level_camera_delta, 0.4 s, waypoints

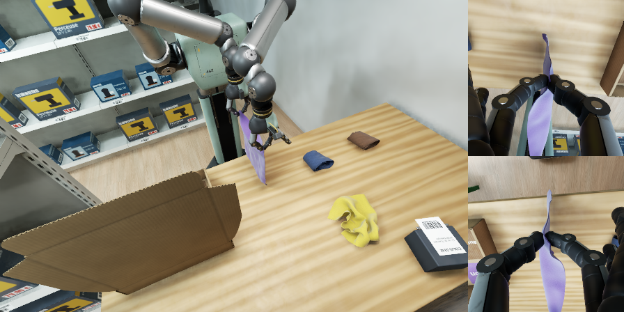R -42 546 730, 0 100 0, 94 0 35, 0, tips 0 -10 143, 23 78 145, 0 5 145, -23 77 145. L 39 544 518, 0 100 0, -93 0 -36, 0, tips 0 9 146, 23 -89 140, 0 -4 148, -23 -78 145. Base. Camera 805, -9 74 66, 99 12 0

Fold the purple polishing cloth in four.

R468526487499500503500t500507497i500500500m500489494r500500500 L468527488499500504500t500487494i500500500m500520490r500499500 B500500500
